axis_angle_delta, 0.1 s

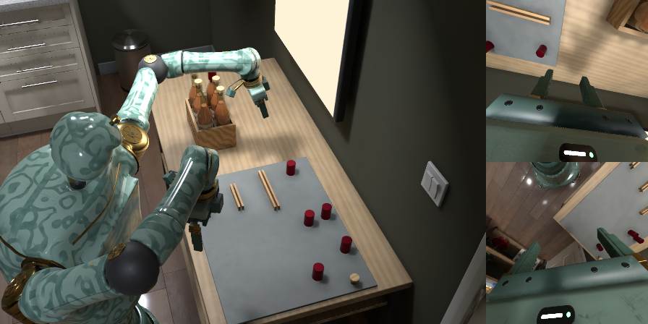R 346 45 1180, 0 0 -100, 0 100 0, 110. L 355 670 1062, 24 13 -96, -50 87 0, 53. Base. Camera 632 -703 2161, -18 70 -69, 97 23 -1

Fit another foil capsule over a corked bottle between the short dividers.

right position: -0.1 0.0 0.0
left position: 4.2 -2.2 -3.0; rotation: 0.49 -0.87 0.06 1.6
base: 0.0 0.0 0.0
